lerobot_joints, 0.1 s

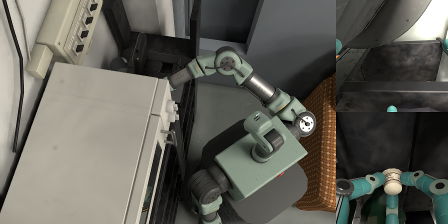R joints 119 -16 -114 76 -75 68 136, 452 211 1160, 10 19 -98, -27 95 16, 23, tips 0 -19 147, 18 11 147, -16 9 146. L joints -22 6 -11 48 3 -22 2, 49 243 468, 12 1 -99, -94 32 -11, 142, tips 0 82 147, 71 -41 147, -71 -41 147. Torso joints 490. Camera -36 332 2484, 32 -13 -94, -55 -83 -7
{"right_j1.pos": 119.1, "right_j2.pos": -15.6, "right_j3.pos": -114.3, "right_j4.pos": 75.6, "right_j5.pos": -74.9, "right_j6.pos": 67.6, "right_j7.pos": 136.2, "right_grip.pos": 16, "right_thumb_x.pos": 0.0, "right_thumb_y.pos": -19.3, "right_thumb_z.pos": 146.6, "right_index_x.pos": 18.0, "right_index_y.pos": 11.2, "right_index_z.pos": 146.9, "right_middle_x.pos": -15.9, "right_middle_y.pos": 9.5, "right_middle_z.pos": 146.2, "left_j1.pos": -22.3, "left_j2.pos": 6.5, "left_j3.pos": -11.2, "left_j4.pos": 48.4, "left_j5.pos": 3.4, "left_j6.pos": -21.6, "left_j7.pos": 1.6, "left_grip.pos": 100, "left_thumb_x.pos": 0.0, "left_thumb_y.pos": 81.8, "left_thumb_z.pos": 146.7, "left_index_x.pos": 70.7, "left_index_y.pos": -40.8, "left_index_z.pos": 146.7, "left_middle_x.pos": -70.7, "left_middle_y.pos": -40.8, "left_middle_z.pos": 146.7, "t1.pos": 490.0}

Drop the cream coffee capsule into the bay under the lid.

{"right_j1.pos": 120.2, "right_j2.pos": -14.7, "right_j3.pos": -113.4, "right_j4.pos": 76.2, "right_j5.pos": -74.3, "right_j6.pos": 68.4, "right_j7.pos": 135.7, "right_grip.pos": 6, "right_thumb_x.pos": 0.0, "right_thumb_y.pos": -15.3, "right_thumb_z.pos": 145.4, "right_index_x.pos": 11.8, "right_index_y.pos": 6.8, "right_index_z.pos": 144.3, "right_middle_x.pos": -11.9, "right_middle_y.pos": 8.4, "right_middle_z.pos": 144.2, "left_j1.pos": -22.3, "left_j2.pos": 6.5, "left_j3.pos": -11.2, "left_j4.pos": 48.4, "left_j5.pos": 3.4, "left_j6.pos": -21.6, "left_j7.pos": 1.6, "left_grip.pos": 100, "left_thumb_x.pos": 0.0, "left_thumb_y.pos": 81.8, "left_thumb_z.pos": 146.7, "left_index_x.pos": 70.7, "left_index_y.pos": -40.8, "left_index_z.pos": 146.7, "left_middle_x.pos": -70.7, "left_middle_y.pos": -40.8, "left_middle_z.pos": 146.7, "t1.pos": 490.0}
